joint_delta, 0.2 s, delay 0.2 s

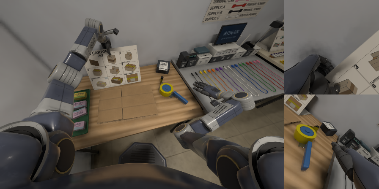R joints 5 27 48 94 24 -96 -65, 483 -377 877, 17 6 -98, 93 32 17, 28, tips 56 104 74, 26 141 100, 4 153 102, -17 144 97, -39 121 88. L joints 20 83 -54 31 43 -65 18, 764 291 1020, 2 1 -100, -98 -20 -2, 41, tips 15 -18 124, 21 -75 125, 4 -73 125, -13 -74 122, -27 -80 109. Torso joints 586. Base. Head 3 56. Camera 105 4 1435, 55 3 -83, 6 -100 0

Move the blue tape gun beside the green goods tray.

R500500500500500500500499t500500500i500503497m500499500r500500500l499502497 L496506503489502501494499t500499500i500501500m500500500r500499499l499503500 B500500500
